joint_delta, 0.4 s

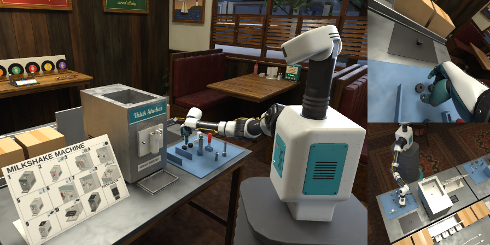R joints 14 59 60 28 -60 53, 375 -766 66, 0 0 -100, 34 -94 0, 29, tips 15 16 124, 15 77 125, 6 44 74, -10 40 66, -21 39 60. Torso joints 336. Base. Camera 346 708 759, 2 -93 -36, -100 -4 3

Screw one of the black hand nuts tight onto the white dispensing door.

R554443405452552459501t500500500i499500500m500500500r500500500l500500499 B500500500
